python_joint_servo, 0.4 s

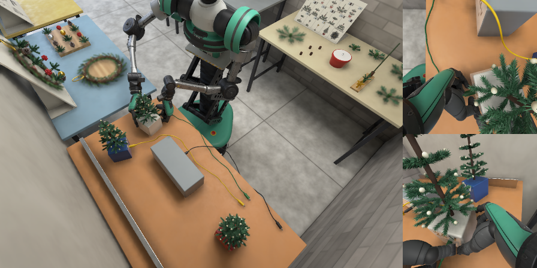R joints 50 44 -69 97 -135 26 -107, 539 -20 827, -1 72 -69, 100 1 0, 65, tips 15 -4 124, 13 107 123, 7 44 63, -10 43 56, -22 42 51. L joints 21 5 -35 106 1 -98 147, 486 11 812, 48 -56 -67, 6 -74 67, 12, tips 17 -28 107, 17 -66 108, 7 -44 72, -10 -40 64, -22 -39 56. Torso joints 258. Base. Camera 890 621 1776, -42 -31 -85, -62 78 2
right.servo_j([0.875, 0.759, -1.205, 1.694, -2.349, 0.445, -1.868])
right.gripper.move(0.065)
right.move_thumb(0.015, -0.004, 0.124)
right.move_index(0.013, 0.107, 0.123)
right.move_middle(0.007, 0.044, 0.063)
right.move_ring(-0.010, 0.043, 0.056)
right.move_little(-0.022, 0.042, 0.051)
left.servo_j([0.367, 0.090, -0.619, 1.842, 0.015, -1.705, 2.568])
left.gripper.move(0.012)
left.move_thumb(0.017, -0.028, 0.107)
left.move_index(0.017, -0.066, 0.108)
left.move_middle(0.007, -0.044, 0.072)
left.move_ring(-0.010, -0.040, 0.064)
left.move_little(-0.022, -0.039, 0.056)
torso.move(0.258)
base.move(0.000, 0.000, 0.000)

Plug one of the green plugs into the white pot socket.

right.servo_j([0.874, 0.760, -1.206, 1.699, -2.352, 0.446, -1.869])
right.gripper.move(0.070)
right.move_thumb(0.015, -0.011, 0.123)
right.move_index(0.016, 0.104, 0.124)
right.move_middle(0.007, 0.044, 0.069)
right.move_ring(-0.010, 0.039, 0.061)
right.move_little(-0.021, 0.039, 0.057)
left.servo_j([0.365, 0.091, -0.619, 1.845, 0.015, -1.705, 2.568])
left.gripper.move(0.015)
left.move_thumb(0.018, -0.026, 0.106)
left.move_index(0.017, -0.068, 0.108)
left.move_middle(0.007, -0.043, 0.074)
left.move_ring(-0.010, -0.040, 0.066)
left.move_little(-0.021, -0.040, 0.059)
